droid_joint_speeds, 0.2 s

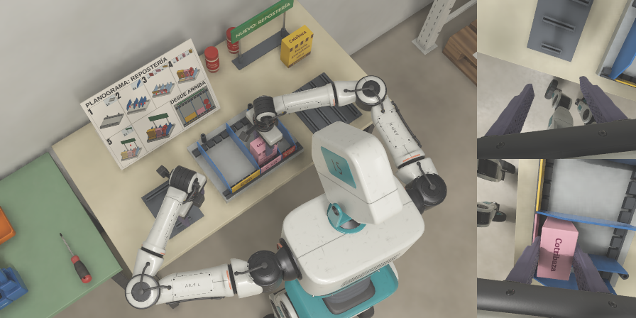R joints 98 5 -102 78 -80 81 152, 471 26 127, 0 0 -100, 99 17 0, 49. L joints 86 76 -73 125 -83 102 -95, 350 329 192, 0 0 -100, 58 -81 0, 80. Torso joints 405. Base. Camera -216 402 1852, 36 -15 -92, -44 -90 -3

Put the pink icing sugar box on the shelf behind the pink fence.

[-0.02, 0.00, -0.01, 0.00, -0.02, -0.02, 0.00, 0.69, 0.00, 0.00, 0.00, 0.00, 0.00, 0.00, 0.00, 0.38, 0.000, 0.000, 0.000, 0.00]
